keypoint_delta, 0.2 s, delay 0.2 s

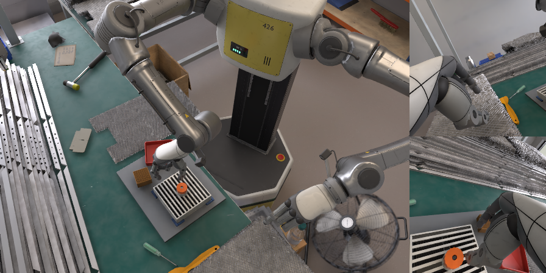R -87 925 499, 3 99 -15, -100 4 6, 31, tips 13 17 134, 16 83 135, 7 47 80, -11 44 71. L 196 807 324, -52 85 -7, 70 47 54, 22, tips 14 -24 134, 17 -78 136, 7 -47 80, -11 -43 71. Base. Camera 1026, 2 82 58, 100 -2 0

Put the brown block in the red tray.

R444508548520487469512489447t499500500i500500500m500500499r500500500 L500500500504503502497498498t500500500i500500500m499500500r500500500 B500500500
